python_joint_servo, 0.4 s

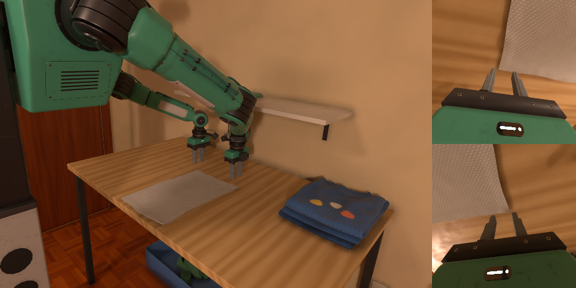R joints 59 8 -89 44 69 -66 -50, 689 -91 64, 1 -1 -100, 100 0 1, 36. L joints 56 14 -82 48 65 -69 -54, 683 142 62, -2 0 -100, -100 0 2, 36. Torso joints 836. Base. Camera -214 -808 584, 69 65 -32, 69 -72 4
right.servo_j([1.033, 0.147, -1.552, 0.770, 1.208, -1.151, -0.869])
right.gripper.move(0.036)
left.servo_j([0.979, 0.248, -1.425, 0.842, 1.139, -1.203, -0.937])
left.gripper.move(0.036)
torso.move(0.836)
base.move(0.000, 0.000, 0.000)

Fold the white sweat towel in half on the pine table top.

right.servo_j([1.042, 0.151, -1.571, 0.782, 1.223, -1.147, -0.859])
left.servo_j([0.985, 0.254, -1.437, 0.853, 1.148, -1.201, -0.929])
torso.move(0.808)
